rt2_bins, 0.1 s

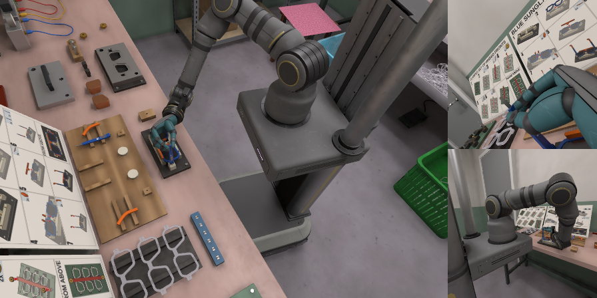R 415 27 914, -14 99 3, 99 14 7, 3, tips 14 30 104, 15 45 105, 6 45 105. Base. Camera 461 498 1580, -23 -52 -82, -95 29 9

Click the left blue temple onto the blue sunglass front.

0 128 128 126 128 128 128 254 128 128 128 128 128 128 128 128 128 128 128 128
